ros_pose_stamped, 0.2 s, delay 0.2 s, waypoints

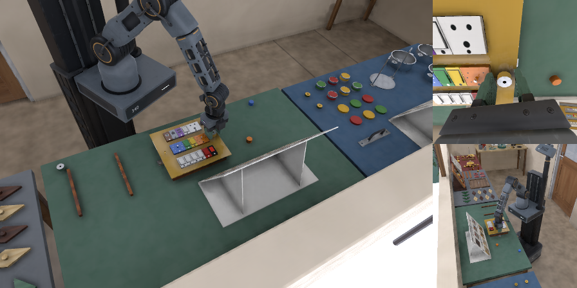R 471 78 74, 0 1 -100, 26 96 1, 36. Base. Camera 878 -543 919, -33 53 -78, 80 59 6
pose: {position: {x: 0.4709, y: 0.0781, z: 0.0736}, orientation: {x: -0.132, y: -0.991, z: -0.004, w: 0.001}}
gripper: {position: 0.0358}
base: {forward: 0.0000, left: 0.0000, turn_left: 0.000}

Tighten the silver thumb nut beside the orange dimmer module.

pose: {position: {x: 0.4700, y: 0.0777, z: 0.0737}, orientation: {x: -0.134, y: -0.991, z: -0.004, w: 0.002}}
gripper: {position: 0.0198}
